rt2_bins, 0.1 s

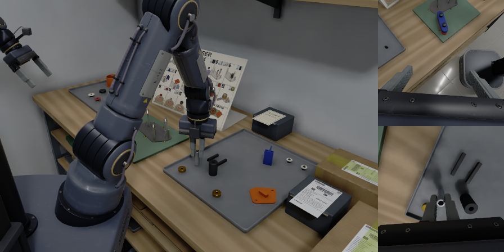R 315 -411 57, 0 0 -100, -25 -97 0, 15. L 538 172 225, -2 -57 -82, -100 4 0, 110. Base. Camera -522 -411 607, 88 3 -47, 3 -100 0

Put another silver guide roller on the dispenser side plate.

0 129 129 138 128 128 128 240 128 128 128 128 128 128 0 128 128 128
